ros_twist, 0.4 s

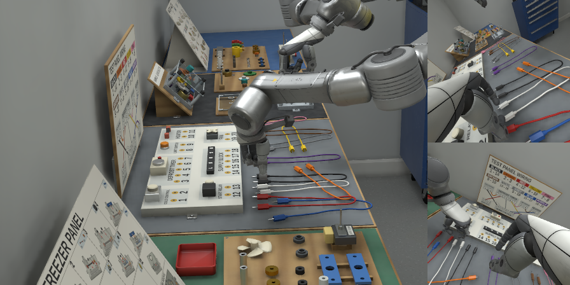R 505 68 237, 1 17 -99, 99 -10 0, 11, tips 15 31 135, 16 69 136, 6 47 81, -11 43 72. L 605 219 56, -11 -1 -99, -9 100 0, 12, tips 16 -31 122, 18 -71 124, 7 -47 80, -11 -43 71. Base. Camera 664 1831 734, 3 -94 -34, -100 -2 -5

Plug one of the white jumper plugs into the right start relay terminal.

right_twist: {linear: {x: 0.000, y: -0.001, z: 0.000}, angular: {x: 0.00, y: 0.00, z: 0.00}}
right_gripper: {position: 0.011}
right_thumb: {thumb_x: 0.000, thumb_y: 0.000, thumb_z: 0.000}
right_index: {index_x: 0.000, index_y: 0.000, index_z: 0.000}
right_middle: {middle_x: 0.000, middle_y: 0.000, middle_z: 0.000}
right_ring: {ring_x: 0.000, ring_y: 0.000, ring_z: 0.000}
left_twist: {linear: {x: 0.051, y: -0.073, z: -0.021}, angular: {x: 0.01, y: -0.22, z: 0.03}}
left_gripper: {position: 0.012}
left_thumb: {thumb_x: 0.000, thumb_y: 0.000, thumb_z: 0.000}
left_index: {index_x: 0.000, index_y: 0.000, index_z: 0.000}
left_middle: {middle_x: 0.000, middle_y: 0.000, middle_z: 0.000}
left_ring: {ring_x: 0.000, ring_y: 0.000, ring_z: 0.000}
cmd_vel: {linear: {x: 0.000, y: 0.000}, angular: {z: 0.000}}
